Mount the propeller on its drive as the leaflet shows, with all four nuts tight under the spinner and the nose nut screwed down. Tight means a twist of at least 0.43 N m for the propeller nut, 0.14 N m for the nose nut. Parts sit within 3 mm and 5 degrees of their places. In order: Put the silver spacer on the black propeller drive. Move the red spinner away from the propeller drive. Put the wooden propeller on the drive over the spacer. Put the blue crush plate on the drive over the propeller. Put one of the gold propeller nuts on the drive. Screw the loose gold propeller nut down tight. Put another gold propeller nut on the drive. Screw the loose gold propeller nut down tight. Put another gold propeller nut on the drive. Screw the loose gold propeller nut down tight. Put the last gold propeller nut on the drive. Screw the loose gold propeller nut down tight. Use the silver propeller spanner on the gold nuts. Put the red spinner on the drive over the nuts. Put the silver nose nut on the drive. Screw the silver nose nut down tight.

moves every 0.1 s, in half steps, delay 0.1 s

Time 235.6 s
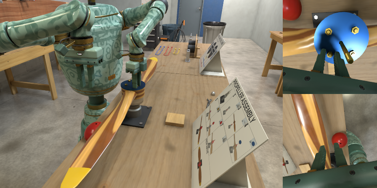C526 R455570404500600500403500523021e385533405 L495599467500600500531500595021e523513527

L499498502498374499500
L499498502498376499500
L500498500500376500500
L500498500500376500500
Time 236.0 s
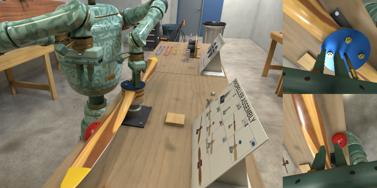C526 R455570404500600500403500523021e385533405 L495598467500600500454501589021e523512527

L500498500500374500500
L499498502500374500500
L499500502500376500500
L499500502500376500500
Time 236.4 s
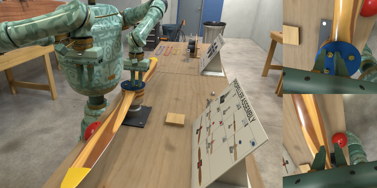C526 R455570404500600500403500523021e385533405 L495598467500600500402500519021e522512527

L500500500500374500500
L500498500500374500500
L500498500498376499500
L500500500498376499500
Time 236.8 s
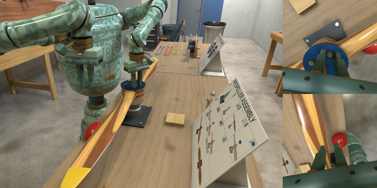C526 R455570404500600500403500523021e385533405 L495598467500600500424500435021e522511526

L499500502500376500500e492490498
L499498502500374500500
L499498502500374500500
L499500502500376500500
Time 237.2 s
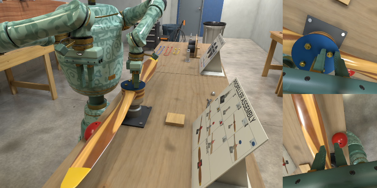C526 R455570404500600500403500523021e385533405 L495598467501600500513500401021e521509526

L499500502499374502500
L500498500499382502500
L500498500500426500500
L500500500500470500500
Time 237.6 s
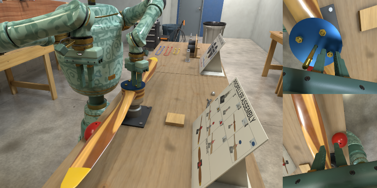C526 R455570404500600500403500523021e385533405 L495598467500600500578500438021e520508526

L499500502
hold
L499498502500508500486
L500500500500546500500
